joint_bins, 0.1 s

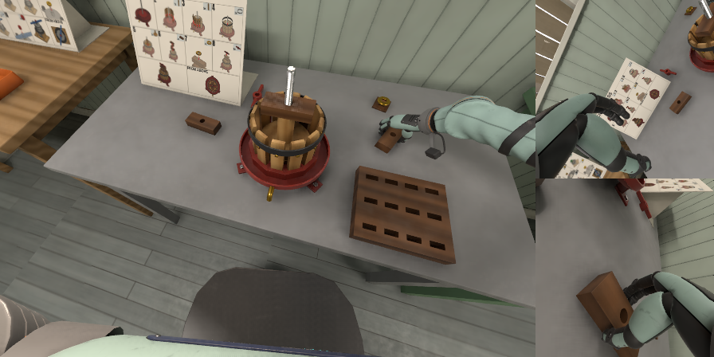R joints 64 76 -66 88 98 -36 -24, 611 -344 18, 24 -20 -95, 62 79 -1, 39, tips 13 12 104, 20 63 105, 6 63 105. L joints 84 104 -23 103 141 -115 44, 443 385 435, 7 19 -98, -93 37 0, 56, tips 13 -5 104, 20 -74 105, 6 -73 105. Torso joints 165. Base. Camera 185 6 499, 46 5 -89, 7 -100 -2

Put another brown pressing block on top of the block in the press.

128 128 129 127 133 127 125 76 128 128 128 128 128 128 128 128 128 128 128 128 128 128 128 128 178 128 128 128 128 128 128 128 128 128 128 128 128 128
